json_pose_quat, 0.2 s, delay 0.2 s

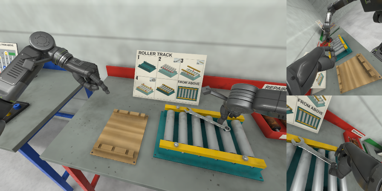R 555 -231 118, 0 0 -100, 90 -43 0, 13, tips 17 27 106, 17 67 107, 6 43 74, -10 40 66, -21 39 59. L 474 290 254, 0 -26 -97, 0 97 -26, 0, tips 32 -78 95, 28 -109 121, 5 -40 64, -10 -38 59, -22 -37 55. Base. Camera 107 19 566, 76 16 -63, 20 -98 -1
{"right": {"position": [0.555, -0.231, 0.118], "rotation": [0.001, 0.845, 0.535, 0.002], "gripper": 0.013, "thumb": [0.017, 0.027, 0.106], "index": [0.017, 0.067, 0.107], "middle": [0.006, 0.043, 0.074], "ring": [-0.010, 0.040, 0.066], "little": [-0.021, 0.039, 0.059]}, "left": {"position": [0.474, 0.290, 0.254], "rotation": [0.000, 0.001, -0.991, 0.132], "gripper": 0.000, "thumb": [0.032, -0.078, 0.095], "index": [0.028, -0.109, 0.121], "middle": [0.005, -0.040, 0.064], "ring": [-0.010, -0.038, 0.059], "little": [-0.022, -0.037, 0.055]}, "base": [0.000, 0.000, 0.000]}

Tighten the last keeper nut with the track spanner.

{"right": {"position": [0.553, -0.235, 0.120], "rotation": [-0.001, 0.844, 0.537, 0.002], "index": [0.017, 0.066, 0.107], "middle": [0.006, 0.044, 0.074], "little": [-0.021, 0.039, 0.060]}, "left": {"thumb": [0.032, -0.078, 0.094], "index": [0.028, -0.109, 0.122], "ring": [-0.010, -0.037, 0.058], "little": [-0.021, -0.037, 0.055]}}
